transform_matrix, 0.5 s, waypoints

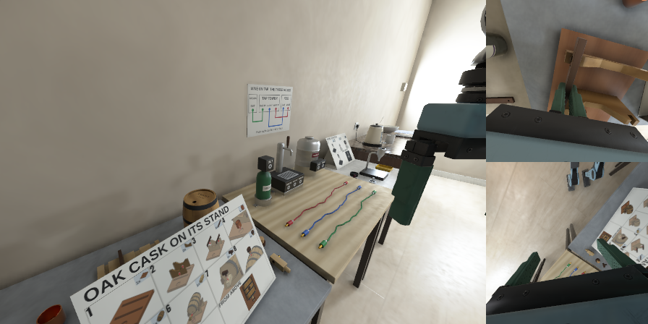R 354 -247 438, 0 0 -100, 0 100 0, 110. L 249 508 117, -2 -1 -100, 42 -91 0, 9. Base. Camera 182 0 563, 94 0 -34, 0 -100 0
right matrix: -1.000 0.000 0.003 0.354 0.000 1.000 0.001 -0.247 -0.003 0.001 -1.000 0.438; gripper: 0.110
left matrix: 0.907 0.420 -0.016 0.249 0.420 -0.908 -0.012 0.508 -0.020 0.004 -1.000 0.117; gripper: 0.009
base: 0.000 0.000 0.000

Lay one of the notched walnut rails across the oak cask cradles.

right matrix: -1.000 0.000 0.002 0.355 0.000 1.000 0.001 -0.247 -0.002 0.001 -1.000 0.438
left matrix: 0.906 0.422 -0.038 0.255 0.421 -0.907 -0.021 0.510 -0.043 0.003 -0.999 0.116; gripper: 0.000
